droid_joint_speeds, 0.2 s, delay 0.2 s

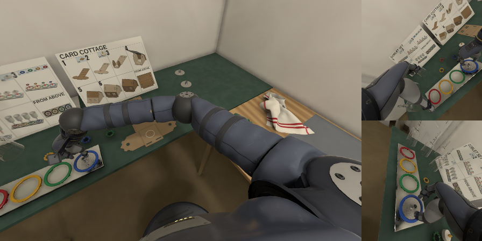R joints 74 -12 -87 72 63 -56 17, 461 269 74, 0 0 -100, 37 93 0, 36, tips 15 21 125, 24 72 126, 6 72 125, -10 41 66, -21 39 60. L joints 2 72 47 116 81 -105 13, 380 479 314, 0 0 -100, -100 0 0, 96, tips 15 12 123, 21 -106 124, 4 -106 125, -13 -107 122, -28 -104 102. Torso joints 633. Base. Head -20 51. Camera 121 -26 559, 59 -21 -78, -34 -94 0

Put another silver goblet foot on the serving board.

[0.13, -0.02, 0.11, 0.04, 0.09, -0.14, 0.00, 0.63, 0.000, 0.000, 0.000, 0.000, 0.000, 0.000, 0.000, 0.000, 0.000, 0.000, 0.000, 0.000, 0.000, 0.000, 0.000, 0.00, 0.00, 0.00, 0.00, 0.00, 0.00, 0.00, 0.00, 0.000, 0.000, 0.000, 0.000, 0.000, 0.000, 0.000, 0.000, 0.000, 0.000, 0.000, 0.000, 0.000, 0.000, 0.000, 0.000, 0.000, 0.000, 0.00, 0.00, 0.00]
